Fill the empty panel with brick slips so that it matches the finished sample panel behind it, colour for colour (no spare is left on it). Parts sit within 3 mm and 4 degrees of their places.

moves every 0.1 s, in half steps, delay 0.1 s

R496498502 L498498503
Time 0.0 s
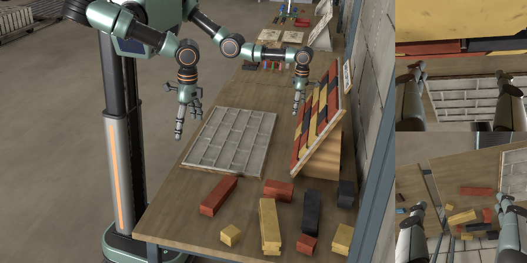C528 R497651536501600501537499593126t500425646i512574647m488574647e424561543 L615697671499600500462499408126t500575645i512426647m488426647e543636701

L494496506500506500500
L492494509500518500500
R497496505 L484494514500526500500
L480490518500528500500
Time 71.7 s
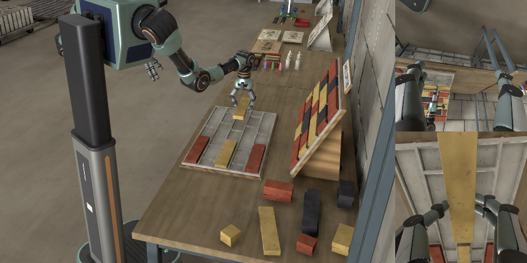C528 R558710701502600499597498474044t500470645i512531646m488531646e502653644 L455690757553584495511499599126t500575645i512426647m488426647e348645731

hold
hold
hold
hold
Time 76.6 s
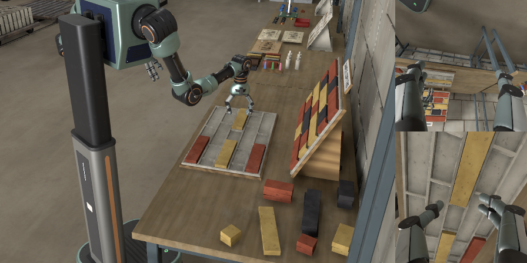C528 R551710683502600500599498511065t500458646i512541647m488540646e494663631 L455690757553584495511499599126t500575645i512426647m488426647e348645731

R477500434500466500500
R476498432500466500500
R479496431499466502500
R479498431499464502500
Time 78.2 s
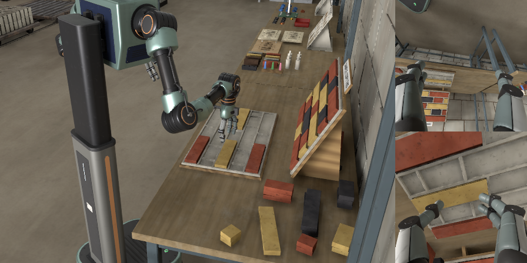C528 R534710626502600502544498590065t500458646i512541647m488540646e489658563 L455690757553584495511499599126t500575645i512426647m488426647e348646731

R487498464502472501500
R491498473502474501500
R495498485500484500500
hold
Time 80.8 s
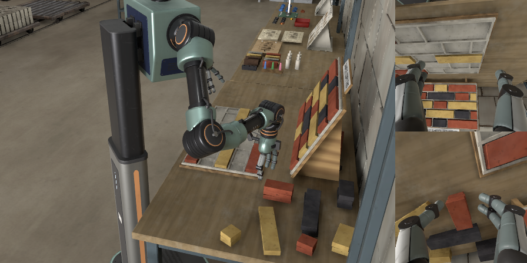C528 R566710561502600501552498585065t500458646i512541647m488540646e510646505 L529690715550584480538499592126t500575645i512426647m488426647e421646720

hold
hold
hold
R508496491t500493500i500506500m500507500
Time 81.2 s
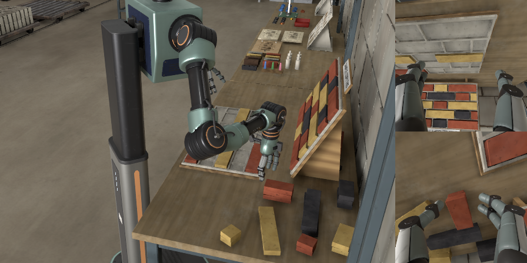C528 R567711561502600502552498585065t500458646i512541647m488540646e510646505 L530690714550584480538499592126t500575645i512426647m488426647e421646719

R522496476t500485500i500515500m500516500
R536496461t500479500i500522500m500523500
R547496449t500482500i500519500m500519500
R564494441
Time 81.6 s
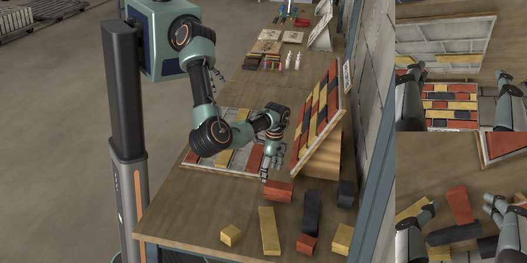C528 R569710558502600501552498586084t500449646i512550647m488550647e515641501 L530690715550584480538499592126t500575645i512426647m488426647e421646719

R581492437t500495499
R591490443504498498500
R599488450507496497500
R598486462510490495500
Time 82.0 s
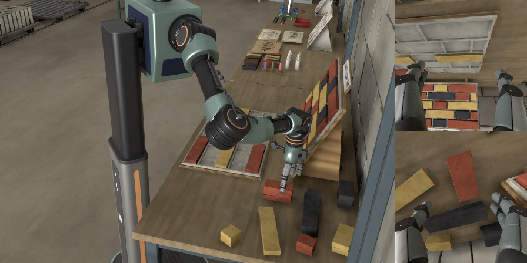C528 R587709544502600502552497586113t500435646i512565647m488565647e526631497 L530690715550584480538499592126t500575645i512426647m488426647e421646719

R600486470515486491500
R603486474519484488500
R602488478521484489500
R589488484521484489500
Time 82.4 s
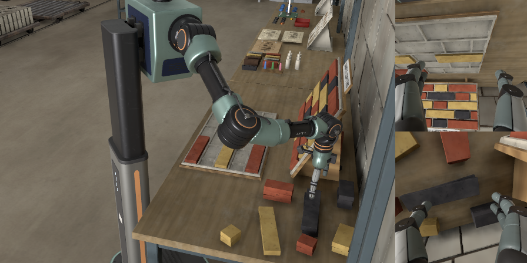C528 R609706538506599513544485589113t500434645i512565647m488565647e534634502 L530690714550584480538499592126t500575645i512426647m488426647e421646720

R575490492521482489500
R555490494519484488500
R537492497516486489500
R516494496509492494500
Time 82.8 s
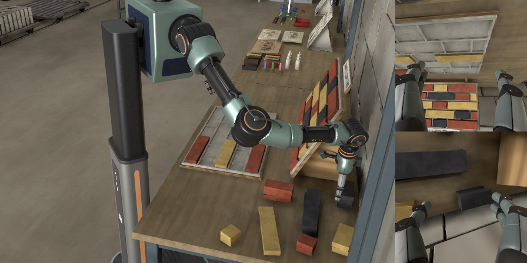C528 R626705536510595530531469590113t500434645i512565647m488565647e543638510 L530690715550584480538499592126t500575645i512426647m488426647e421646720

hold
hold
R497498501
hold
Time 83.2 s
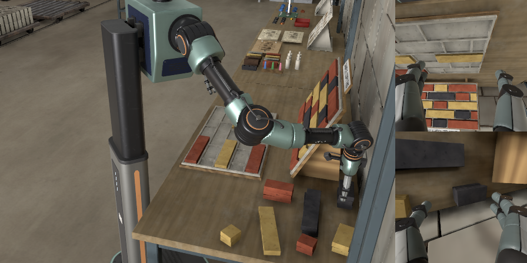C528 R628704535511593534527464590113t500434645i512565647m488565647e544637512 L530690714550584480538499592126t500575645i512426647m488426647e421645720

hold
R499498502
hold
R497498501
hold
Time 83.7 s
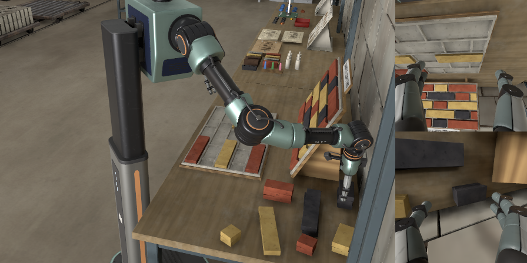C528 R628704536511594534527465590113t500434645i512565647m488565647e544638512 L530690714550584480538499592126t500575645i512426647m488426647e421646720

R497498501
hold
R499500502497500501500
R501502505493500503500
R504504509489500503500
R508506514486500503500
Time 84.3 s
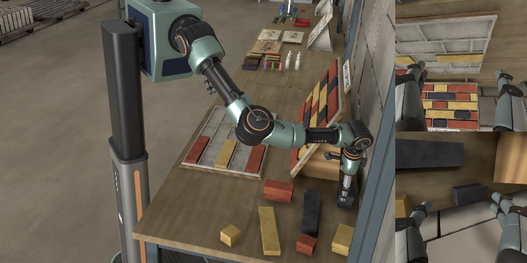C528 R628705536510594532527467590113t500434645i512565647m488565647e545639513 L530690714550584480538499592126t500575645i512426647m488426647e421646720

R510510518484498504500
R512512519484498504500
R514516520482500506500
R514518520482500506500
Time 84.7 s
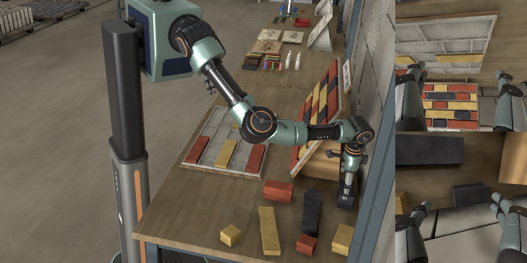C528 R631708539507598520527479594114t500434645i512565647m488565647e549642521 L530690715550584480538499592126t500575645i512426647m488426647e421646720

R514516523484500504500
R514516523484500504500
R514516523486500503500
R510516525489498503500
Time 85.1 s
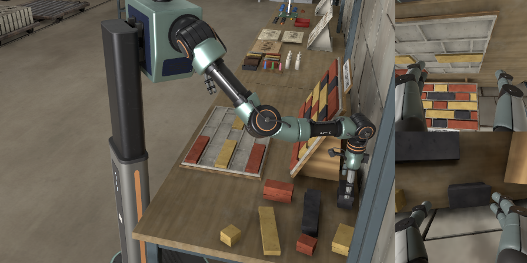C528 R635712544503600509528491595114t500434645i512565647m488565647e554645532 L530690715550584480538499592126t500575645i512426647m488426647e421646720

R507516523
R504520521497500501500
R501522514
R500520504
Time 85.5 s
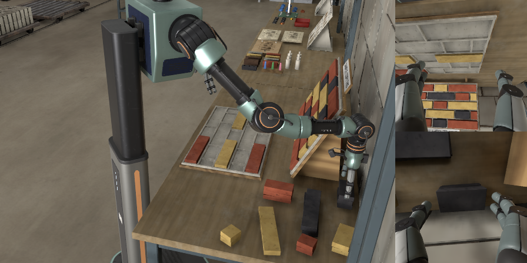C528 R636715548502600505528495596114t500434645i512565647m488565647e558646541 L530690715550584480538499592126t500575645i512426647m488426647e421645720

R498516499
R498512499
R497508501
hold
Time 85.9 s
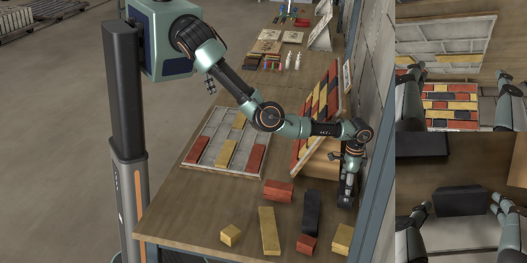C528 R636720549502600505528495596114t500434645i512565647m488565647e558646543 L530690714550584480538499592126t500575645i512426647m488426647e421645720

hold
R498498499
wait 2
Rt500509500i500492500m500492500
Rt500513500i500489500m500489500
Ri500489500m500489500
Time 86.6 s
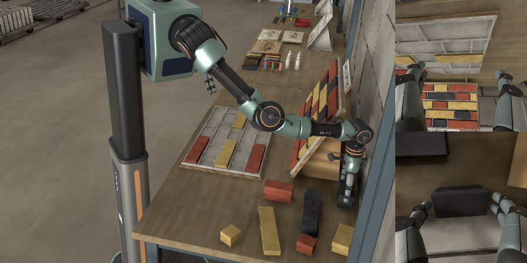C528 R636720549502600505528495596111t500436645i512564647m488564647e558646543 L530690715550584480538499592126t500575645i512426647m488426647e421645720

Rt500502501i500501500m500501500
Rt500508502i500493501m500493501
Rt500521502i500483502m500483502
Rt500529500i500477501m500477501
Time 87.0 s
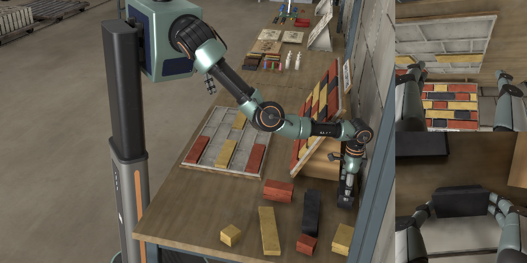C528 R637720549502600505528495596098t500443646i512558647m488558647e558646543 L530690715550584480538499592126t500575645i512426647m488426647e421645720

Rt500528499
Rt500532497i500475499m500475499
hold
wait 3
R493488493
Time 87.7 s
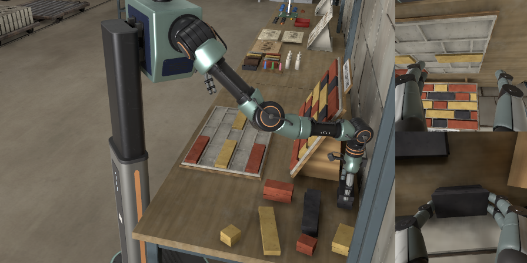C528 R636720549502600505528495596094t500444646i512555647m488555647e558646543 L530690715550584480538499592126t500575645i512426647m488426647e421645720

R486478484
R472470469
R455470458
R429476454
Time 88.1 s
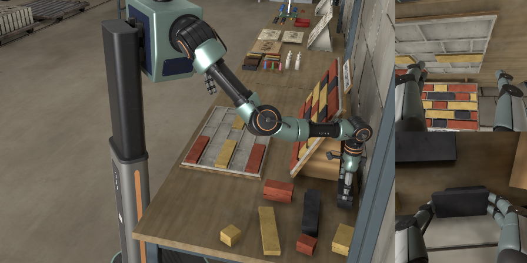C528 R633716545502600504528495596093t500444646i512555647m488555647e555647538 L530690715550584480538499592126t500575645i512426647m488426647e421645720

R410482464
R397486477
R391488490
R392488504
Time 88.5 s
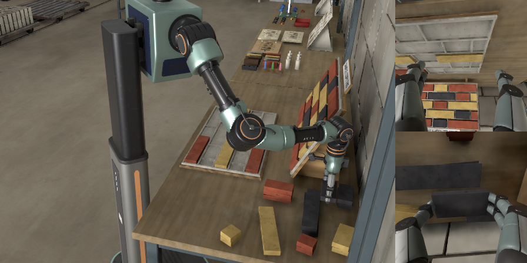C528 R614713538502600504528495596093t500444646i512555647m488555647e540647518 L530690714550584480538499592126t500575645i512426647m488426647e421645720

R394486517
R395488530
R398492536
R401494547
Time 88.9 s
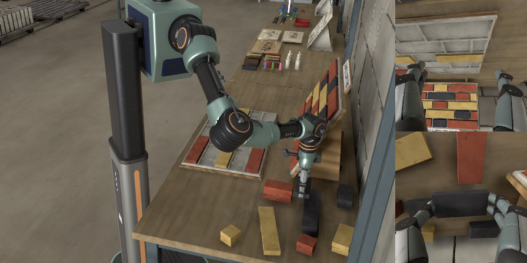C528 R592711542502600504528495596093t500445646i512555647m488555647e528635500 L530690714550584480538499592126t500575645i512426647m488426647e421646720

R409496557502498501500
R415496570
R427494577
R445492586
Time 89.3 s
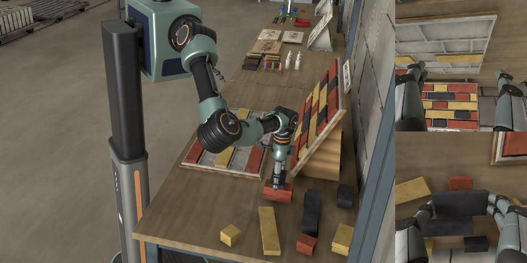C528 R574711555502600505527495596093t500445646i512555647m488555647e519635497 L530690714550584480538499592126t500575645i512426647m488426647e421646719

R459494590
R475498590500500500500t500530497i500476499m500477499
R487502590
R494500590
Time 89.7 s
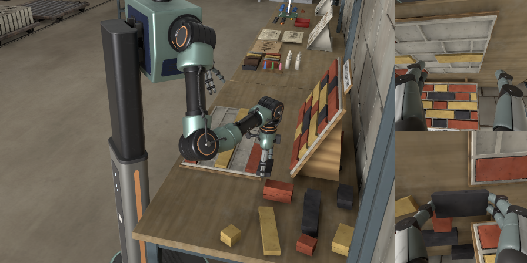C528 R566710573502600505527495596093t500444646i512554647m488554647e505658519 L530690715550584480538499592126t500575645i512426647m488426647e421646719

R498498583t500529498i500478500m500478500
R500496568
R499496548t500527499i500480500m500480500
R496496530t500526499
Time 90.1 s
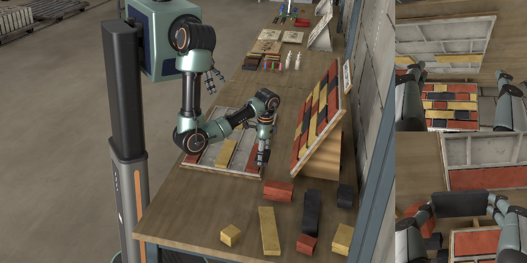C528 R566710590502600505527495596093t500444646i512554647m488554647e498670549 L530690715550584480538499592126t500575645i512426647m488426647e421646719

R496498514t500525499i500481500m500481500
hold
hold
hold
